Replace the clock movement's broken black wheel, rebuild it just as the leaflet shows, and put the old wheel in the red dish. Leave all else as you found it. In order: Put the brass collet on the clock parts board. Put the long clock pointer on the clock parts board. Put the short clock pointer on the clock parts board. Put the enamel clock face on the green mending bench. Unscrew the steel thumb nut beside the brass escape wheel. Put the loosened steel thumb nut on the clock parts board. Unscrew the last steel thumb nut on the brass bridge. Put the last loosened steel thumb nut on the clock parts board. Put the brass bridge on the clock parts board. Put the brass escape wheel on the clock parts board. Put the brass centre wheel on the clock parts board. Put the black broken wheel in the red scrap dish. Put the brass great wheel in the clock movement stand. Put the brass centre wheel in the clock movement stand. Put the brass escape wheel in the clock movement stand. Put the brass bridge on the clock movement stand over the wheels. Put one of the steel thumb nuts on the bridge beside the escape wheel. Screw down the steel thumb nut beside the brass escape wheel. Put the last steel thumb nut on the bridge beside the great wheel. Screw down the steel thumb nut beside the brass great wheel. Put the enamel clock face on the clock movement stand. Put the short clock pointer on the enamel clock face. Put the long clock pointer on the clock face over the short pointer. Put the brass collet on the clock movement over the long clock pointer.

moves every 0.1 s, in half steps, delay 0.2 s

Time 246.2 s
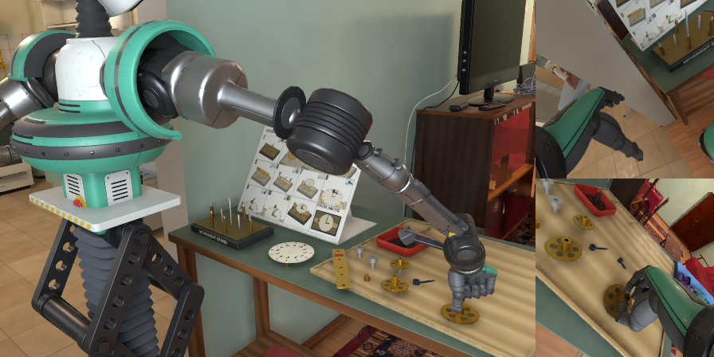C517 R591634463501600501557499582005t518532607i518560608m507544574r490540566l479539560e520533414 L388612595500600500432500427096t515512623i521394624m504394625r487393622l472396602e322557510

R500500500t501504497i501495496m500500498r500500498l500501498
Rt501509495i502492494m500500497r500500497l501500497
R500494500m500500497l501500497
R500486500t501510496i502489495m500500497r500500497l501500497
R500478500m500500497r500500497
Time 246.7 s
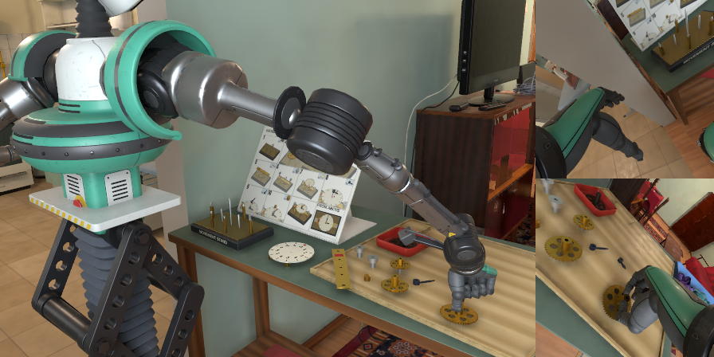C517 R591634463500600501557499582003t518533606i519558608m507544572r490540564l479539558e520533414 L388612595500600500432500427096t515512623i521394624m504394625r487393622l472396602e322557510

R500476500i501489494m500500497l500500498
R499482502m500500497r500500497l500500498
R500490500
R500496500t501510495m500500497r499501497l500501498
hold
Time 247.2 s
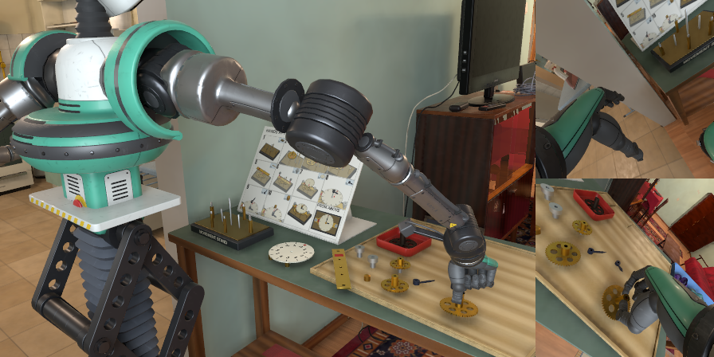C517 R591630463501600501557499582002t518533607i520557609m507544567r491540560l479539554e520530412 L388612595500600500432500427096t515512623i521394624m504394625r487393622l472396602e322557510

hold
R500498500m500501498r500501499l500501499
hold
hold
R484492516500498500500r500501499l500501499
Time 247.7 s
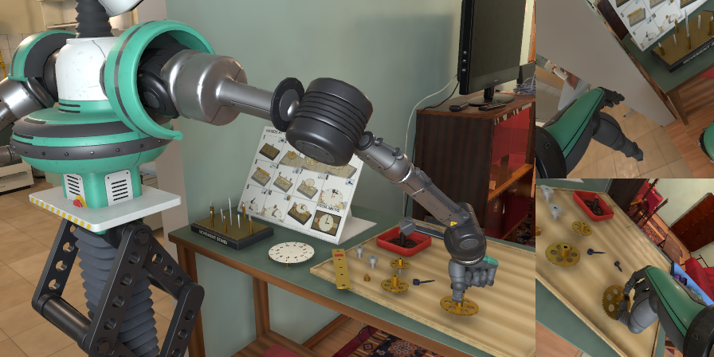C517 R591629463500600501557499582003t518533607i519557609m507545563r490541557l478541552e520529412 L388612595500600500432500427096t515512623i521394624m504394625r487393622l472396602e322557510

R467484534500494500500
R447478553500492500500
R433474565500490500500
R426472573500490500500
R424474574499490502500
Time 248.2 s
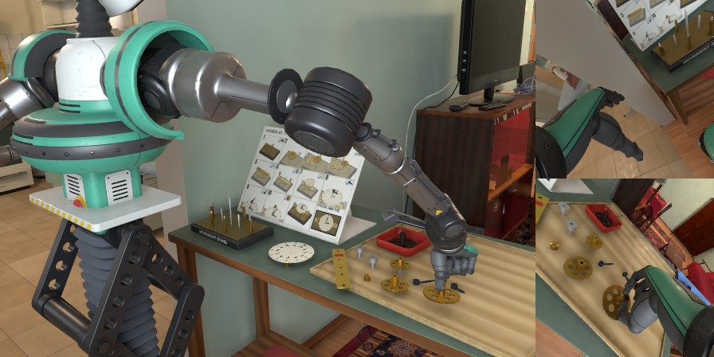C517 R582626472501600501553499585003t518533607i519557609m507545563r490542556l478542551e519526410 L388611595500600500432500427096t515512623i521394624m504394625r487393622l472396602e322557510

R424478577499488502500
R424482577500488500500
R424484577502488501500
R424486577502488501500
R423486578500488500500
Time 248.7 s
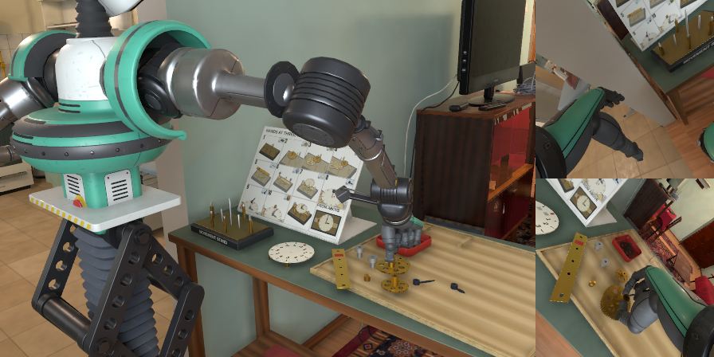C517 R561620492501600501544499590003t518533607i519557609m507545563r490542556l478542551e519522409 L388612595500600500432500427096t515512623i521394624m504394625r487393622l472396602e322557510

R422484577500488500500
R423484576500488500500e514526528
R424486577500488500500e516526532
R423486578502488501500
R422488577500488500500
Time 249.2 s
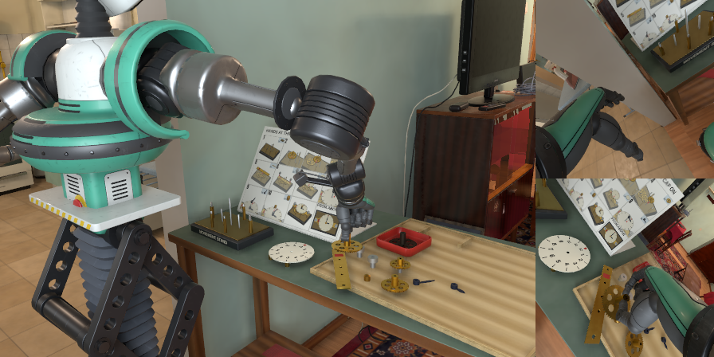C517 R540615513501600501533499594003t518533607i519557609m507545563r490542556l478542551e521528413 L388611595500600500432500427096t515512623i521394624m504394625r487393622l472396602e322557510

R423486576500488500500
R424484577500488500500
R423484576500488500500
R424484577500488500500
R424484577500488500500
